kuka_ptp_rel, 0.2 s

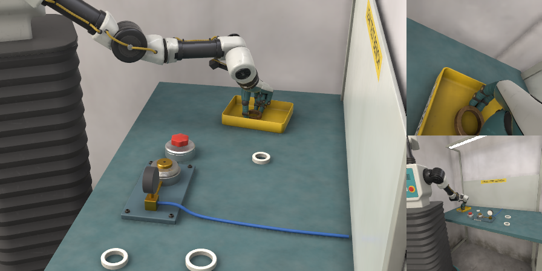R joints 46 5 42 30 -61 -49, 639 -214 869, 0 0 -100, 80 61 0, 53, tips 15 13 125, 24 81 125, 6 81 125, -10 43 56, -22 42 51. Torso joints 452. Base. Camera 16 -1734 1679, 26 84 -48, 96 -29 0

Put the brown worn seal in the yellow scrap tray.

PTP_REL {A1 -0.01, A2 -0.05, A3 -0.06, A4 -0.59, A5 0.36, A6 1.31}
GRIP(60.4)
SET_thumb({thumb_x -0.1, thumb_y -2.6, thumb_z -0.1})
SET_index({index_x 0.2, index_y 3.9, index_z 0.0})
SET_middle({middle_x 0.0, middle_y 3.8, middle_z 0.1})
